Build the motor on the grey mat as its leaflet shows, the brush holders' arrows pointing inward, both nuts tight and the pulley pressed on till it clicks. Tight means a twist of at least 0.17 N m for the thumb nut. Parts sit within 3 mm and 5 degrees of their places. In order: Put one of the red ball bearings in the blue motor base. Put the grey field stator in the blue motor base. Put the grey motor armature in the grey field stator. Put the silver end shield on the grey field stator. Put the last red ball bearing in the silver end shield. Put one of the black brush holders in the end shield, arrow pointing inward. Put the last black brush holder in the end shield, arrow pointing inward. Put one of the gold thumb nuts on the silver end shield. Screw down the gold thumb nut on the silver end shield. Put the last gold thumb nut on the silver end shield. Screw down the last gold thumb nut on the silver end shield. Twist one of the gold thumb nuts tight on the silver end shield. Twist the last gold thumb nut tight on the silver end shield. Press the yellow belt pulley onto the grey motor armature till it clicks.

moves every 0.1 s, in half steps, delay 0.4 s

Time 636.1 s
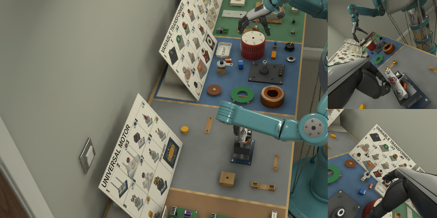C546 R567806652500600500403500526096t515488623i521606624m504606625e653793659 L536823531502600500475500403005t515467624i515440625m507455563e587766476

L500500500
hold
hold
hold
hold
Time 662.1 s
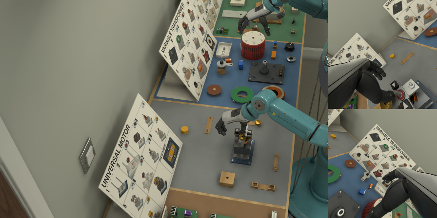C546 R567806652500600500403500526096t515488623i521606624m504606625e653793659 L532823527500600501597500475045t519484624i524424625m506423626e612781475

Lt496499500
Lt496498500
L502500496
L506500496t496498500
L509500493
L510500491e505490487
L507502488
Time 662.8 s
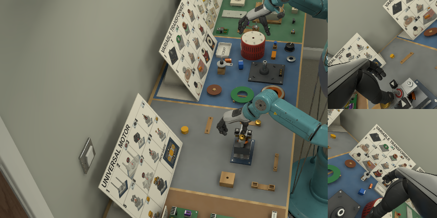C546 R567806652500600500403500526096t515488623i521606624m504606625e653793659 L532823527500600501597500476046t516485625i524424625m506423626e613781475

L506502485
L504502484t495503500
L502502484t494504500
L500500483t493504500
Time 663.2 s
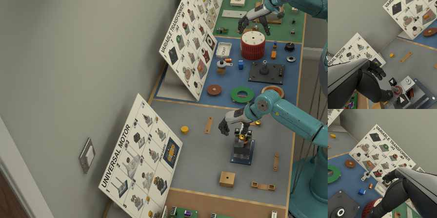C546 R567806652500600500403500526096t515488623i521606624m504606625e653793659 L534823526500600501597501476041t516480625i524424625m506423626e614780473

L497500481
L495500481t490503499
L491500479t489501499
L488500482t490497498
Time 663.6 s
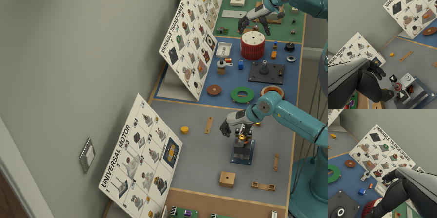C546 R567806652500600500403500526096t515488623i521606624m504606625e653793659 L535823525500600501597500476043t519482625i524424625m506423626e615779472

L487500488t495494499
L490500494t500495499
L491498496t503496500
L491500496t506499501
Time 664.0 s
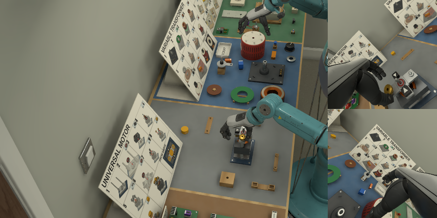C546 R567806652500600500403500526096t515488623i521606624m504606625e653793659 L535823521500600501597500476049t510488624i524424625m506423626e616777470

L490500498t507499501
L488500502t506499501
L487500506t505499500
L490500509t505498500
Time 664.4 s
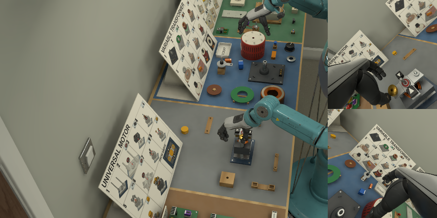C546 R567806652500600500403500526096t515488623i521606624m504606625e653793659 L532823520500600501597500475044t509483623i524424625m506423626e614777469

L492500510t505498500
L494500510
L495500513t506498500
L498502516
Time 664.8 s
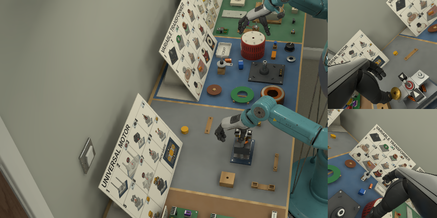C546 R567806652500600500403500526096t515488623i521606624m504606625e653793659 L530823520500600500597500475044t514483624i524424625m506423626e613777470

L500502517
L502502516
L506502513t504503501
L507502514t503504501
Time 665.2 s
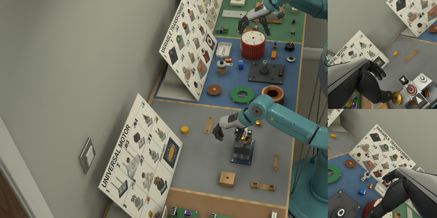C546 R567806652500600500403500526096t515488623i521606624m504606625e653793659 L528823521500600500597500475042t514481624i524424625m506423626e611777472

L508502512t501505501
L509502510
L510502508t499506500
L510502506
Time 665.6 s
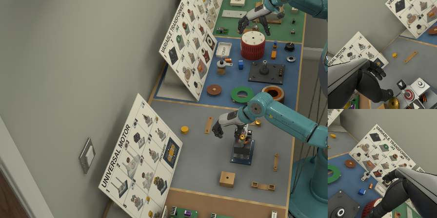C546 R567806652500600500403500526096t515488623i521606624m504606625e653793659 L528822524500600501597501475040t518479624i524424625m506423626e610778473

Lt497505500
hold
Lt497506500
Lt496506500
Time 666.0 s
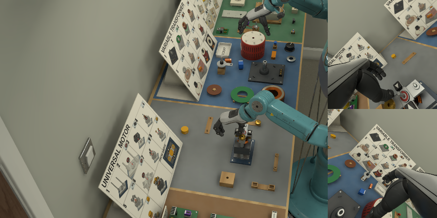C546 R567806652500600500403500526096t515488623i521606624m504606625e653793659 L529823526500600501597501475042t519481625i524424625m506423626e610779474

hold
Lt496506500
L502496496t497500500i500503500m500503499
L502474496t498498500i500501500m500502499
L506454502t499492499i500503500m500504499
L524456527t500486498i500506499m500506499
L544474552t501485497i500507499m500507499
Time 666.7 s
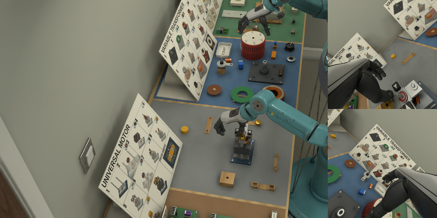C546 R567806652500600500403500526096t515488623i521606624m504606625e653793659 L530823527500600501597501475042t517481624i524424625m506424626e611780475

L558504569498500499500t499506501i500499500m500499501
L563530573t499511502
L564548571
L560554570
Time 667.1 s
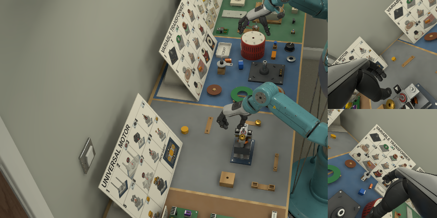C546 R567806652500600500403500526096t515488623i521606624m504606625e653793659 L533815530500600501597501475026t516471623i524430625m506429624e610779474

L558560569
L557564566
L553566560
L546564551
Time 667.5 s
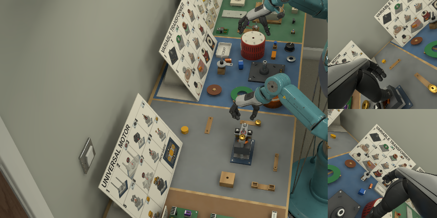C546 R567806652500600500403500526096t515488623i521606624m504606625e653793659 L546822545500600500597500475036t515479624i524427625m506427625e615786482

L532556537e520512525
L519544523
L509524510
L504508502
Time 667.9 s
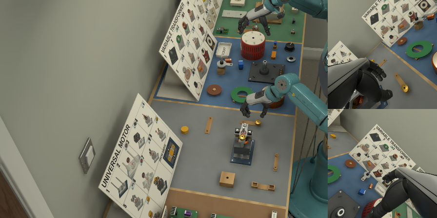C546 R567806652500600500403500526096t515488623i521606624m504606625e653793659 L558835559500600500597500475037t515479625i524427625m506427625e623792492

hold
hold
hold
L497522501
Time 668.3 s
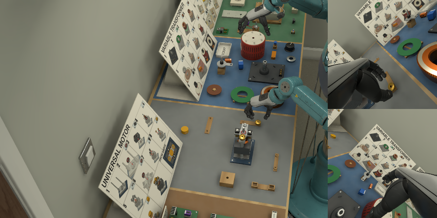C546 R567806652500600500403500526096t515488623i521606624m504606625e653793659 L561843563500600500597500475037t515479625i524427625m506427625e627794496

L497542503501500498500
L497542501
L500530500
L500516500
L500506500
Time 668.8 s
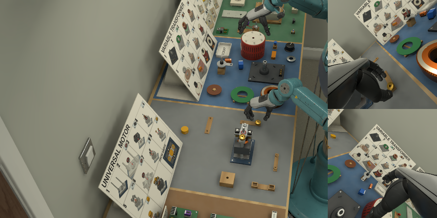C546 R567806652500600500403500526096t515488623i521606624m504606625e653793659 L561846563500600500597500475037t515479625i524427625m506427625e627794497

hold
hold
hold
Lt500494500i500504500m500505500
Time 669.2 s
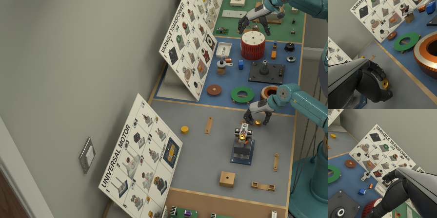C546 R567806652500600500403500526096t515488623i521606624m504606625e653793659 L561851563501600500597499475037t515479625i524427625m506427625e627795498

hold
Lt500494500m500505500
Lt500495500i500504500m500505500
Lt500495500m500505500
Lt500495500i500504501m500505500
Lt500495500i500504501m500505500
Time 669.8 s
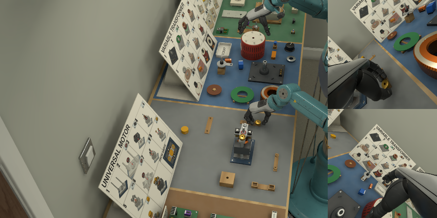C546 R567806652500600500403500526096t515488623i521606624m504606625e653793659 L561851563501600500597499475028t515474625i524431625m506431625e627795498

Lt500501500i500505500m500500499
L500496500i500507499m500500499
L500488500t500493498i500503499m500504499
L500480500t501485496i499503498m500507498
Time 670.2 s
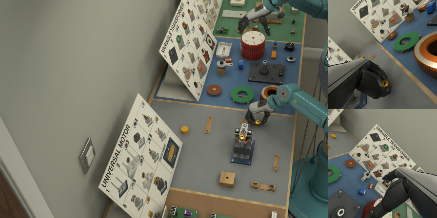C546 R567806652500600500403500526096t515488623i521606624m504606625e653793659 L561851563501600500597499475020t515470625i524435626m506436626e627795498

L500476500i499502499m500505499
L496464494i499504499m500506498
L489446485t501487497i499506499
L482430471t501488497m499508497
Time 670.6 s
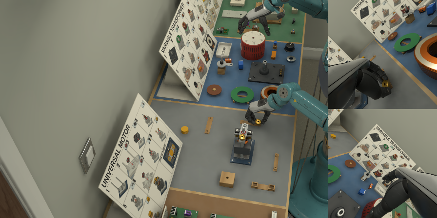C546 R567806652500600500403500526096t515488623i521606624m504606625e653793659 L561850563501600500597499475018t515471625i524438626m506437625e627794498

L472422458
L465420449t501487496e463478457
L459424442t501485496i499507498e459472451
L456432437t501484495m500508496
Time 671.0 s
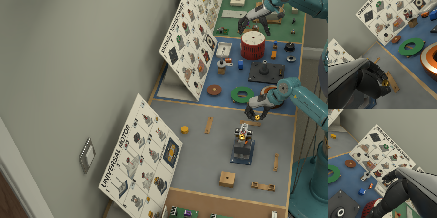C546 R567806652500600500403500526096t515488623i521606624m504606625e653793659 L559840561501600500597500475016t515469625i524437626m507437626e626794496

L455440434t501488496i499505498m500507497
L461460441
L471488456
L483504474t501486496i499506498m500508497
